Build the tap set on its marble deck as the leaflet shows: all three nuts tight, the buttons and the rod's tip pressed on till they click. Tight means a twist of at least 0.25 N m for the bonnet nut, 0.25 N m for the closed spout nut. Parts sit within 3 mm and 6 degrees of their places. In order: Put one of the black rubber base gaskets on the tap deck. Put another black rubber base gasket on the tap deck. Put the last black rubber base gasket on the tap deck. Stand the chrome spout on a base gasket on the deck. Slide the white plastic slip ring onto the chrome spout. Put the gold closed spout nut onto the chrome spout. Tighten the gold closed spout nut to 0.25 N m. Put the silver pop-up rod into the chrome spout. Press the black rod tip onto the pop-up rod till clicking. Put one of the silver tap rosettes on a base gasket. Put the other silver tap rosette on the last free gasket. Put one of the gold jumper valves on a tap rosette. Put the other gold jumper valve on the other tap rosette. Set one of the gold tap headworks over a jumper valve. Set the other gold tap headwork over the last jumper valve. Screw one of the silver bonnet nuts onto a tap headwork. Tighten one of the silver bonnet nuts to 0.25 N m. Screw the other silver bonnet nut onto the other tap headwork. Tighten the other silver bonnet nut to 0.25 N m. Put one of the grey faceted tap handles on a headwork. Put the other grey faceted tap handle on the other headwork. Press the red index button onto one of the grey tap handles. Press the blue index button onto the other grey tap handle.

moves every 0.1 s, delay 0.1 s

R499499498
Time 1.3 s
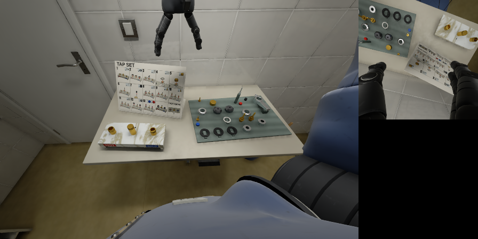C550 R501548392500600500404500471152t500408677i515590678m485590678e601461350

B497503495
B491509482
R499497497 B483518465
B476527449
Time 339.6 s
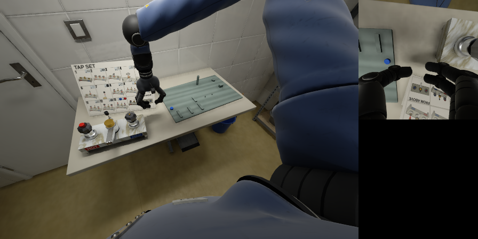C550 R466620382500600499409500458026t500475659i515524660m485523660e566494380

R544532525e535522503
R537526521e530518501
R528519516
R517512510
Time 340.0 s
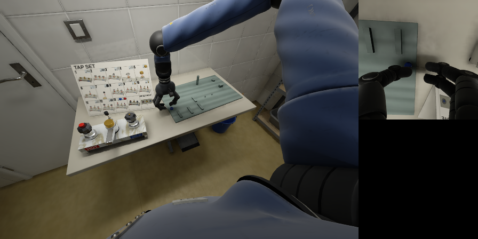C550 R484634393500600499410500457026t500475659i515524660m485523660e581502381

R508505504
hold
hold
R499499499500499500500
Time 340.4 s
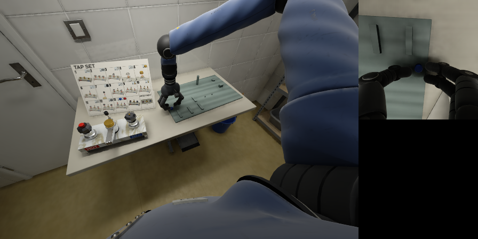C550 R489637396500600500410500457026t500475659i515524660m485523660e584504381

R499499499
R499500499
R499504500
R498508501501499500500
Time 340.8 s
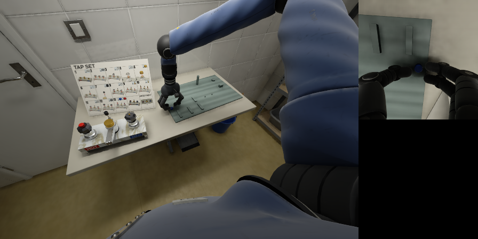C550 R489637396500600499410500456026t500475659i515524660m485523660e584505381

R499510501
R499508500
R500505499
Rt500504500i500495500m500495500
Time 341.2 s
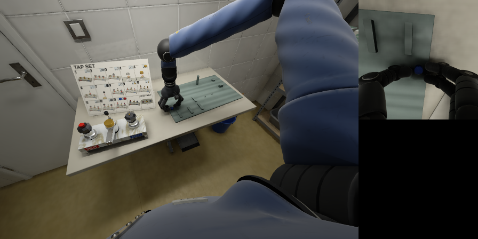C550 R489641397500600500411500455026t500475659i515524660m485523660e584507382

R499500499
R499499499t500504500m500495500
Rt500503500i500495500m500495500
Rt500503500i500495500m500495500
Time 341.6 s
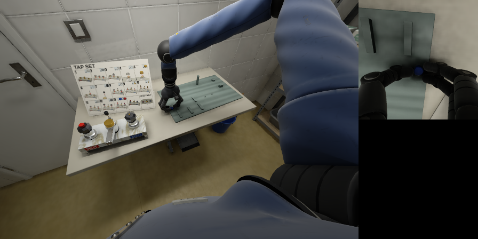C550 R489642397500600500411500455018t500479659i515520660m485519660e583508383

Rt500503500i500495500m500495500
Rt500504500i500495500m500495500
Rt500499500i500499500m500499500
Rt500501498i500499499m500499499
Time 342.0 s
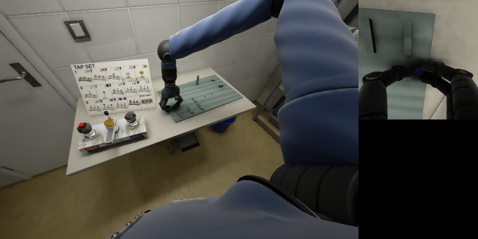C550 R489642397500600500411500455011t500481659i515515661m485514661e584508383

Rt500503497i500498498m500498498
hold
Rt500505499i500497499m500497499
Rt500504499
R499497499i500496499
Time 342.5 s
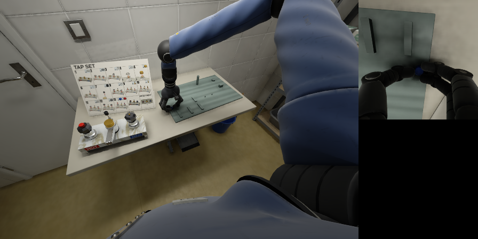C550 R489642397500600500411500455010t500482658i515515660m485514660e584508383

R499496499m500496498
R499492499t500504498
R497488497e500493498
R490482490e495490498
